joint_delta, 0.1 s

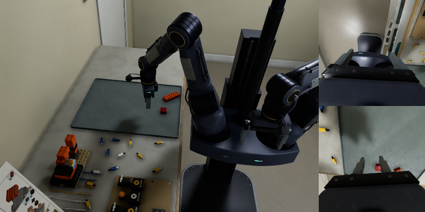R joints -7 9 -129 128 26 43 -64, -42 -454 95, 0 0 -100, -96 -27 0, 43. L joints -42 20 10 100 -16 77 58, 308 -21 264, 0 0 -100, 0 -100 0, 110. Torso joints 480. Base. Camera 945 -304 906, -77 -7 -64, -12 99 4

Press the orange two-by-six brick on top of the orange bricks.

R605462512509497482323504 L500501500502500498500500 T501 B500500500
